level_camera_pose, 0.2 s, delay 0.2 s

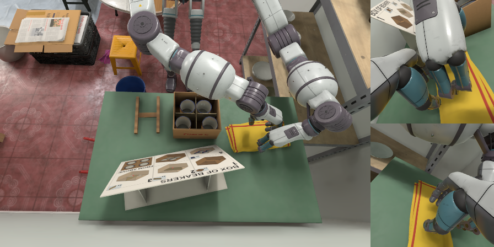R 360 764 325, 0 100 1, 98 0 -19, 50, tips 21 22 153, 30 93 155, 5 93 155. L 388 770 239, 2 100 -1, 94 -1 34, 51, tips 22 -22 154, 30 -93 155, 6 -93 154. Base. Camera 835, 4 92 39, 100 -4 0
R590691331500600501598500481050t500500500i500500500m500500500 L597692310502600499594499534051t500500500i500500500m500500500 B500500500

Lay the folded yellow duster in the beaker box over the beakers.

R593692333500600501600500490050t500500499 L596692312500600500596500527051
